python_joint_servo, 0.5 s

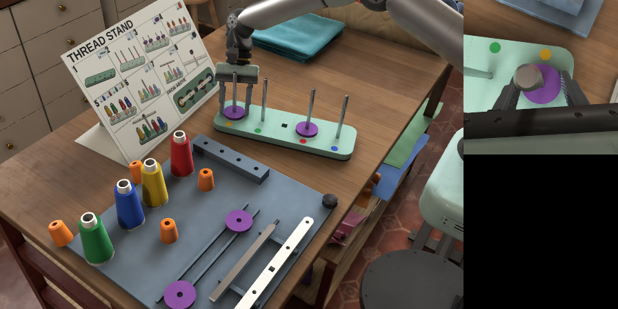R joints -5 60 5 63 26 72 57, 647 193 39, -26 46 -85, 87 50 0, 56. Torso joints 480. Base. Camera 98 969 762, 43 -60 -68, -81 -59 1
arm.servo_j([-0.087, 1.043, 0.093, 1.094, 0.459, 1.260, 0.996])
arm.gripper.move(0.056)
torso.move(0.480)
base.move(0.000, 0.000, 0.000)

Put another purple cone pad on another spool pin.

arm.servo_j([-0.087, 1.031, 0.093, 1.096, 0.458, 1.269, 1.001])
arm.gripper.move(0.072)
